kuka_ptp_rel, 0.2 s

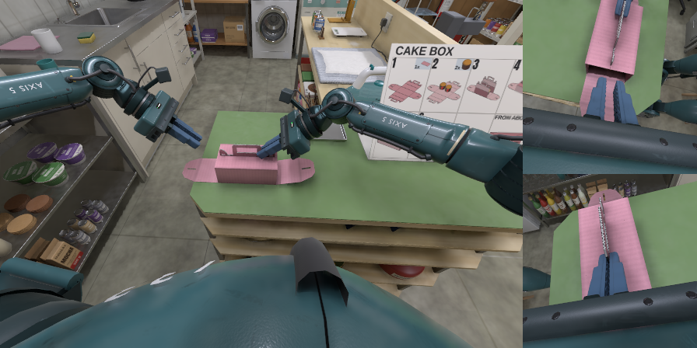R joints 78 18 -88 76 -60 52 -58, 493 91 956, -13 76 -64, 99 17 0, 2. L joints 93 71 -100 99 -52 59 -66, 466 256 991, 12 -67 -73, -99 -17 0, 12. Torso joints 406. Base. Head 12 49. Camera 105 15 1330, 64 13 -76, 20 -98 0

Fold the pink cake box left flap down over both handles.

R: GRIP(0.9)
L: PTP_REL {A1 -1.31, A2 2.12, A3 0.01, A4 -3.06, A5 -1.38, A6 3.25, A7 -3.90}
